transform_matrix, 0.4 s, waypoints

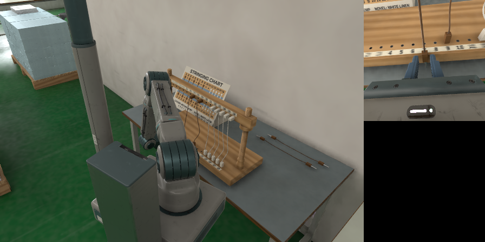R 504 327 67, 84 -22 -50, -25 -97 0, 24. Base. Camera -422 -363 977, 68 49 -55, 58 -81 0
matrix: 0.486 -0.255 0.836 0.504 -0.127 -0.967 -0.220 0.327 0.865 0.001 -0.503 0.067; gripper: 0.024
base: 0.000 0.000 0.000

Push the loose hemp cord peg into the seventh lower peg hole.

matrix: 0.498 -0.253 0.829 0.517 -0.127 -0.967 -0.219 0.322 0.858 0.004 -0.514 0.060
base: 0.001 0.000 0.000
